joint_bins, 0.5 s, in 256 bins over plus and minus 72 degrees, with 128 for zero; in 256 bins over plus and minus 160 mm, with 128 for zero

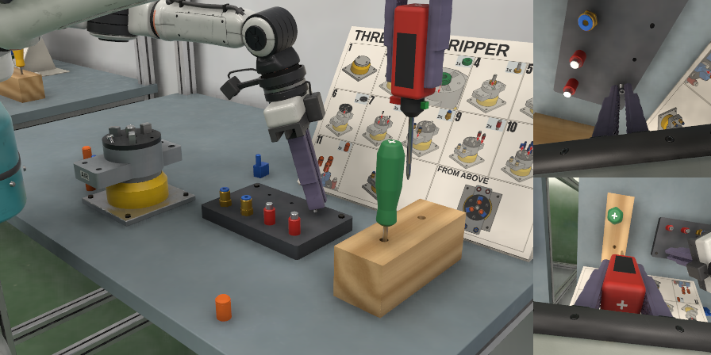R joints 105 37 -85 60 93 -108 10, 568 -314 257, 0 -1 -100, -25 97 -1, 42. L joints 81 -13 -89 53 75 -74 24, 532 -159 45, 19 -17 -97, 69 73 0, 10. Torso joints 380. Base. Camera 53 -853 414, 46 81 -37, 86 -50 -3

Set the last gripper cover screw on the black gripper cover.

128 128 128 128 128 128 128 63 133 129 128 130 132 126 129 0 128 128 128 128
